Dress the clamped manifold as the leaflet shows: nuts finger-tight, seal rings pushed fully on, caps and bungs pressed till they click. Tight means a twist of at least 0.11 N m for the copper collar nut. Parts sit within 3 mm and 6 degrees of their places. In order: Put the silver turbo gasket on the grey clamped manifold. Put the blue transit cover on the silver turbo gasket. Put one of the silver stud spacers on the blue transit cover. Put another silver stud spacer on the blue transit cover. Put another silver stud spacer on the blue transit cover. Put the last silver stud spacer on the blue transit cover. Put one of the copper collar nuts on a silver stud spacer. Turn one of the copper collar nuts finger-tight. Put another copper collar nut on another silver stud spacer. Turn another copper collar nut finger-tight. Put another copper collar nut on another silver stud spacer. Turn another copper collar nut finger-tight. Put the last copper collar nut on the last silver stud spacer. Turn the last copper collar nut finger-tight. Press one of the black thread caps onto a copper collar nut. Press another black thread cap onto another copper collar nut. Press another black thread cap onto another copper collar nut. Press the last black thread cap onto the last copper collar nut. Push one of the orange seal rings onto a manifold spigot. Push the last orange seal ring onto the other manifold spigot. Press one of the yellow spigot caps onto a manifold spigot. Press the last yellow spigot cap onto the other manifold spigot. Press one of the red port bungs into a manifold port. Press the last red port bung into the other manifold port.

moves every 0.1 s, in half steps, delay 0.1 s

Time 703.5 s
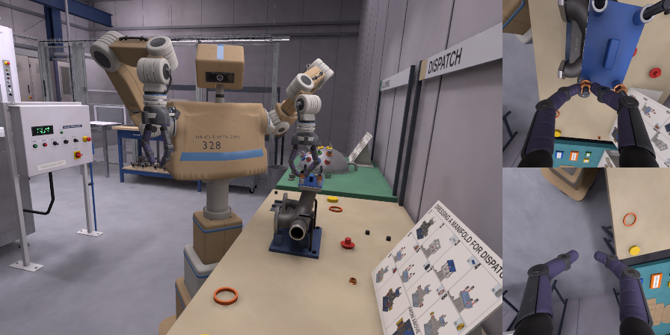C512 R436543455500600500584500446024t500480645i500520646e393468492 L547561508500600500598500482012t500513646i500485646e563473561

L499498506500616500500e503506495
L499498506500614500500
L499498506500614500500e502504496
L501498507500618500500
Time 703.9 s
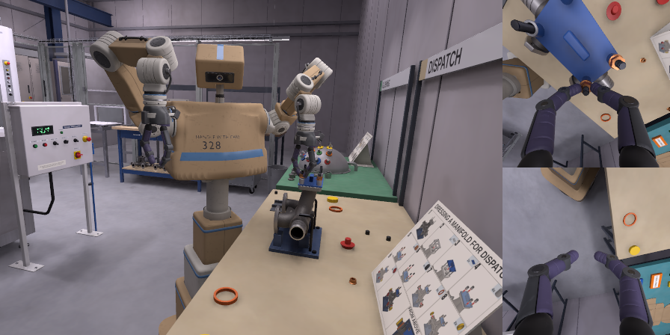C512 R436543455500600500584500446024t500480645i500520646e393468492 L547561508500600500549500413012t500514646i500486646e562472561

L501498507500616500500e499502496
L501498507500618500500e499504496
L501498507500616500500e499504496
L502498506500616500500e501504494
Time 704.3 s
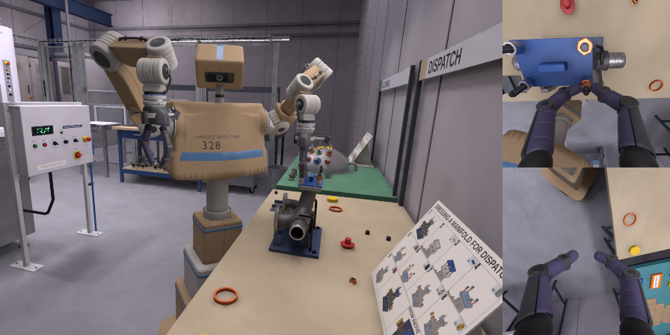C512 R436543455500600500584500446024t500480645i500520646e393468492 L546561508500600500465500406012t500514646i500486646e563472561

L502498506500618500500
L502498506500618500500e498504494
L502498506502616499500
L502498506500616500500e501506494
